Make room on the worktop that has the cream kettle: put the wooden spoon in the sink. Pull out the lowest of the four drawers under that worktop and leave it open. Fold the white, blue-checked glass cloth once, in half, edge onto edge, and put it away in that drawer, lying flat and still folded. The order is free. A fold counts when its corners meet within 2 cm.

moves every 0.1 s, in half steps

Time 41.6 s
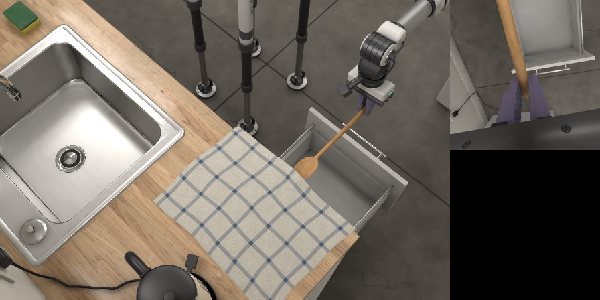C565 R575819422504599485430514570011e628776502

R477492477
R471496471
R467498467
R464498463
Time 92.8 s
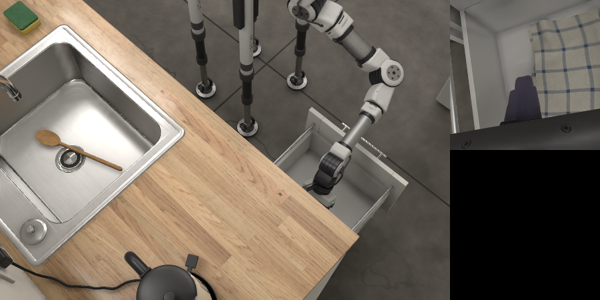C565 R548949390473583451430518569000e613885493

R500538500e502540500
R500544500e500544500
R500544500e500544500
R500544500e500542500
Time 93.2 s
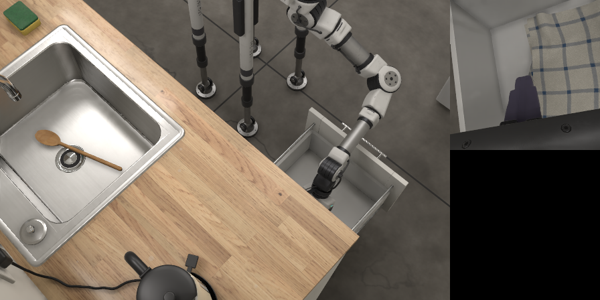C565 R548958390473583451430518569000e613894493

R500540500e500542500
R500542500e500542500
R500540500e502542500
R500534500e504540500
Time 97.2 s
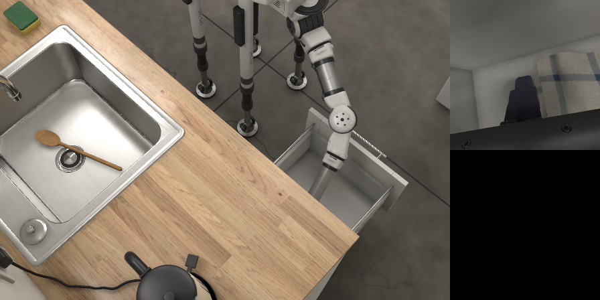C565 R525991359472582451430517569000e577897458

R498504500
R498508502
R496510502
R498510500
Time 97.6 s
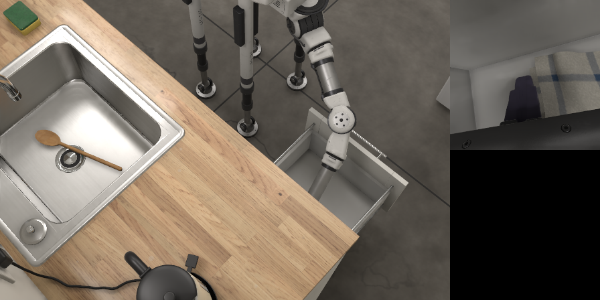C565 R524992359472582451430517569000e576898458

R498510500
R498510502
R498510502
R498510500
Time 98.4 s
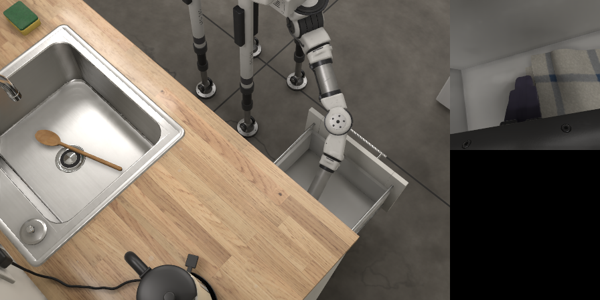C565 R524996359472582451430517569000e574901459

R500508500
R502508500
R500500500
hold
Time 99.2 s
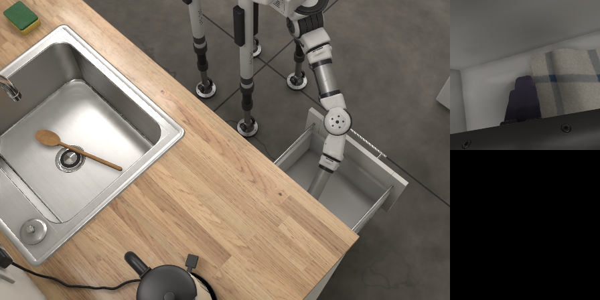C565 R524996359472582451430517569000e573901459

hold
R502502500
hold
R498504498
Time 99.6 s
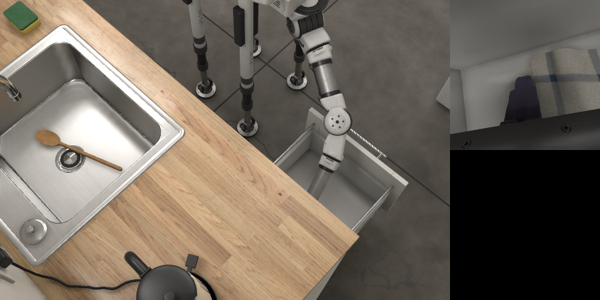C565 R524996359472582451430517569000e573901459

R494504494
R490504494
R490504494
R490504492
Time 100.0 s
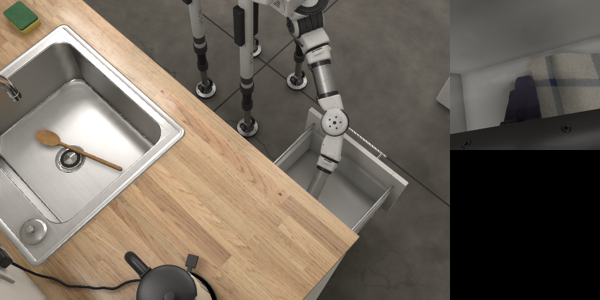C565 R523996358472582451430517569000e571902458

R490504492
R492504494
hold
hold
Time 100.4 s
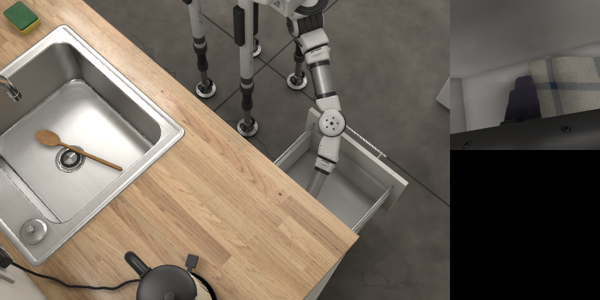C565 R522996357472582451430517569000e568903458

hold
R500492500
R500484500
R506476500500500498500
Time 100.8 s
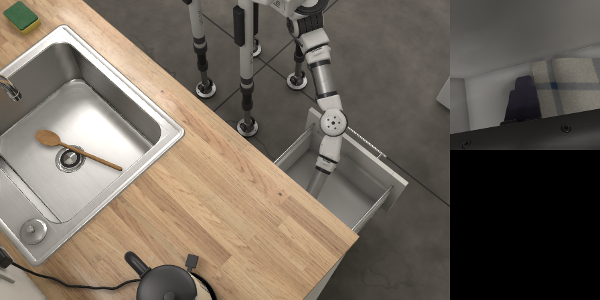C565 R522994357472582451430518569000e570901458

R512474503
R524470507
R530470511
R530474511
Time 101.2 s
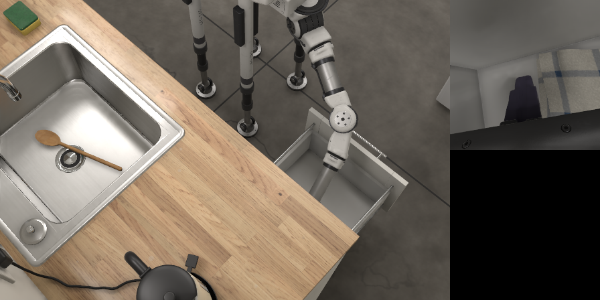C565 R527988358473583451430518569000e577896458

R522482509
R512490505
hold
hold
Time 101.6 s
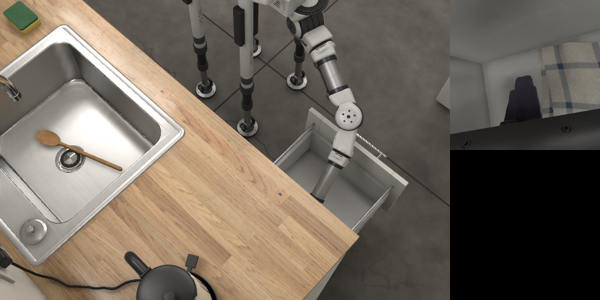C565 R529986359473583451430518569000e581894459

hold
R515490519
R530476539
R540468550
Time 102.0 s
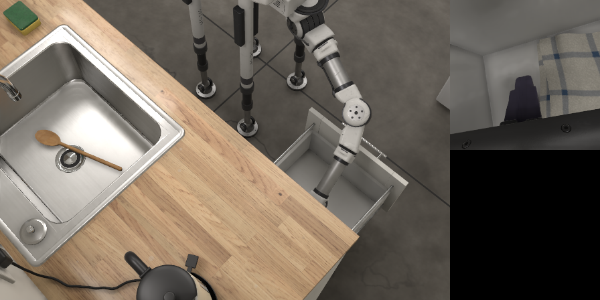C565 R533983364473583451430518569000e587891461

R536468554502500502500
R536464554
R536458554504500500540
R532446555506500498540
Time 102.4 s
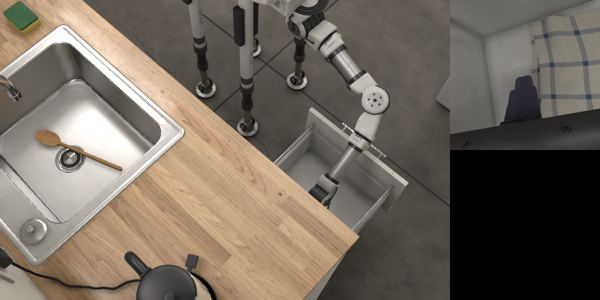C565 R541975376473583452430517569000e601883467

R528434553508498496540
R522420551510498496540
R518410549512498495540e533418523
R514406547514500493540
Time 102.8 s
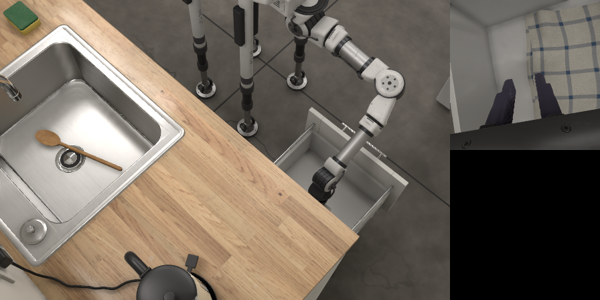C565 R545958386476587457429515569035e611869473

R512404546514500493540
R508404546514498493538
R506402544512498493540
R502400542512498495539
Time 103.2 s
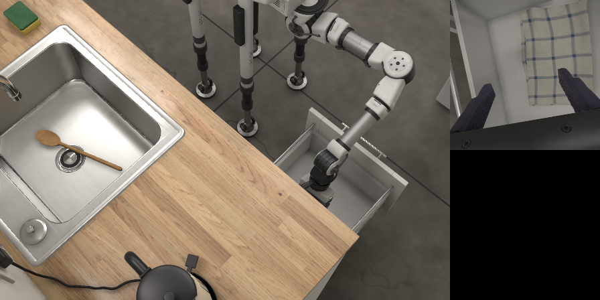C565 R547939395481591464429513570092e614853478

R498400540510500496500
R494400538510500496500
R490400538510500496500
R488400537510498496500e501460524
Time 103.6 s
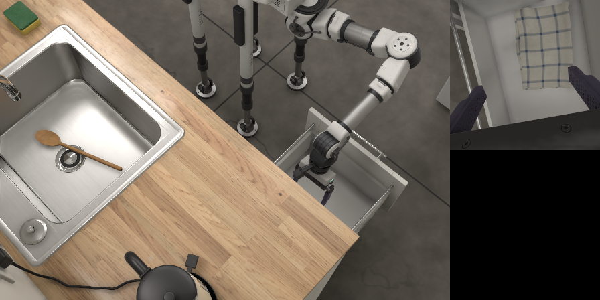C565 R546918404484594470429510570110e615839484

R486400537510498496500e507486520
R487406535508500496500e509496516
R487414531508500496500e506498508
R491436522e504506502
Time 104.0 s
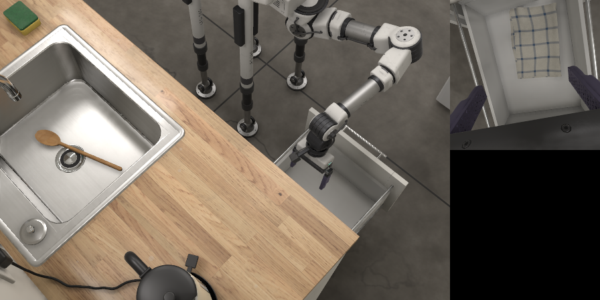C565 R543899411488596475429509570110e616836488

R493460514e502506500
R496480506502500500500
R498494502
hold
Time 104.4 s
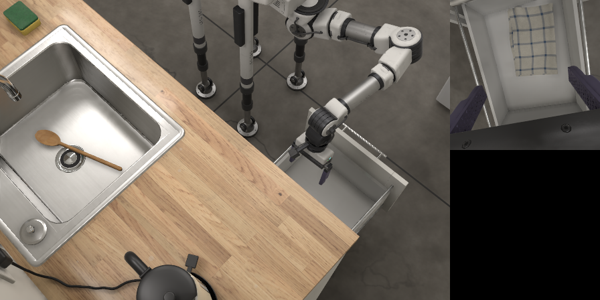C565 R543896412488596476429508570110e617837488

hold
hold
hold
hold
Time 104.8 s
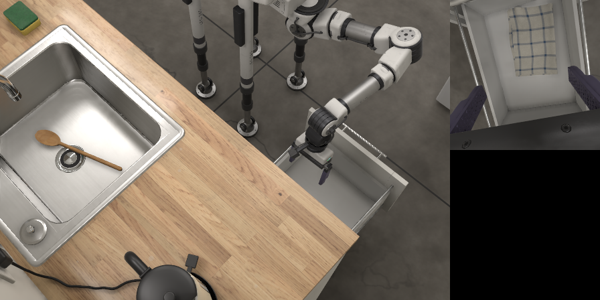C565 R543896412488596476429508570110e617837488

hold
hold
hold
hold
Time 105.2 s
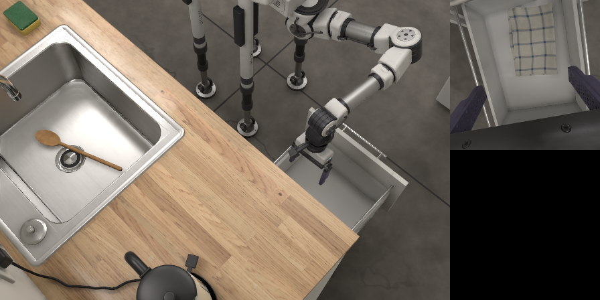C565 R543896412488596476429508570110e617837488

hold
hold
hold
hold
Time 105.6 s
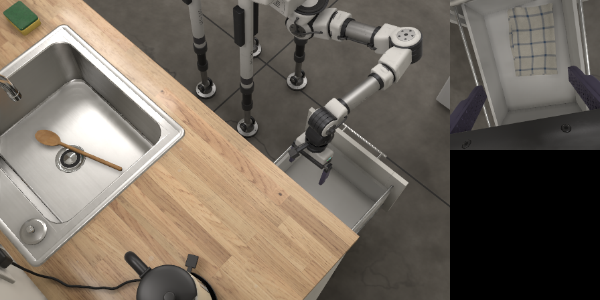C565 R543896412488596476429508570110e617837488

done
